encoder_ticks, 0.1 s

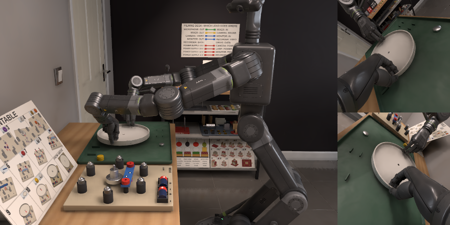R joints 67 5 -64 44 -91 69 117, 565 23 39, 0 0 -100, 0 100 0, 0, tips 15 39 124, 23 52 125, 6 52 125, -10 41 57, -22 41 52. L joints 64 31 -55 43 97 -84 -88, 564 267 40, -1 0 -100, 0 100 0, 0, tips 15 -40 124, 24 -53 125, 6 -53 125, -9 -41 57, -21 -41 51. Torso joints 359. Base. Camera 39 1368 524, 23 -93 -28, -97 -24 1
2805,2108,1325,2547,1014,2832,3380,0,15,39,124,23,52,125,6,52,125,-10,41,57,-22,41,52,2779,2406,1421,2536,3154,1087,1051,0,15,-40,124,24,-53,125,6,-53,125,-9,-41,57,-21,-41,51,359,0,0,2048

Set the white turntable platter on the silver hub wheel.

2807,2108,1324,2550,1014,2833,3383,0,17,60,115,21,42,121,5,43,120,-10,42,56,-21,41,52,2779,2408,1422,2539,3155,1086,1054,0,17,-61,115,21,-44,121,5,-44,120,-10,-41,57,-21,-41,51,359,0,0,2048
